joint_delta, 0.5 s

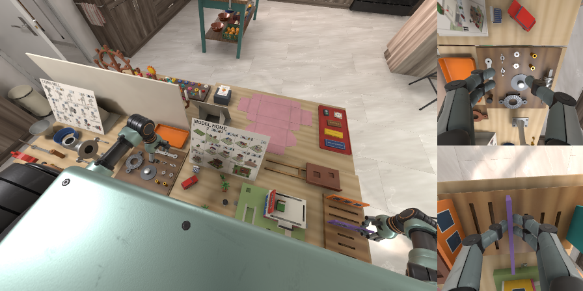R joints 11 41 39 44 -65 146, 349 -620 64, -5 0 -100, -100 0 5, 4, tips 0 -11 146, 12 10 147, -12 10 146. L joints -10 39 108 38 -94 9, 369 395 203, 0 0 -100, -100 4 0, 50, tips 0 34 145, 12 -33 147, -12 -33 147. Torso joints 941. Base. Camera 117 19 888, 49 15 -86, 30 -96 0

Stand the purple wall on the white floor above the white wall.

R472515551515479524496t500519490i500485493m500486493 L499501501501501501501t500501500i500500500m500500500 B500500500
